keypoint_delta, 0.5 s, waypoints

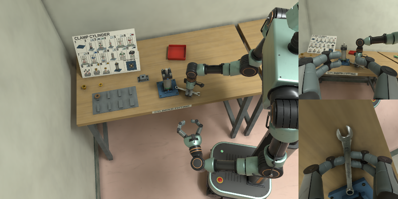R 142 1469 992, -1 100 -2, -36 -2 -93, 10, tips 0 -15 128, 12 12 130, -12 12 130. L 92 1237 662, -16 -11 98, 99 0 16, 29, tips 0 24 129, 12 -23 131, -12 -23 131. Base. Camera 2317, -7 84 54, 100 9 0

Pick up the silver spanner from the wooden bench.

R499493500497500491504500509t500505498i500495498m500496498 L500500500496500499505500501t500500500i500501500m500500500 B500500500
